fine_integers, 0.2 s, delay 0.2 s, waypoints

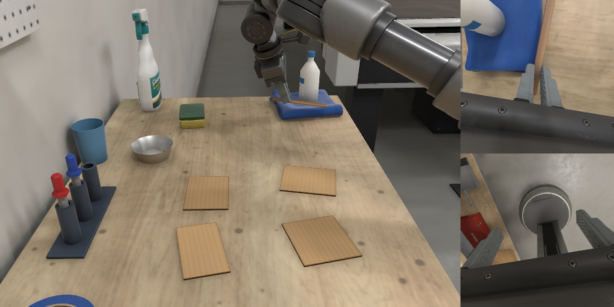R 379 1 183, 0 0 -100, 0 -100 0, 110. L 555 566 73, 22 -35 -91, -96 9 -26, 11. Camera -437 686 445, 88 2 -47, 1 -100 -2
37950,56,18312,31414,13,14,11000,55520,56573,7272,19827,-22647,6329,1076

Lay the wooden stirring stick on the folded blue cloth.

37964,93,18395,31422,16,7,11000,58271,54389,7265,21132,-20609,7215,21
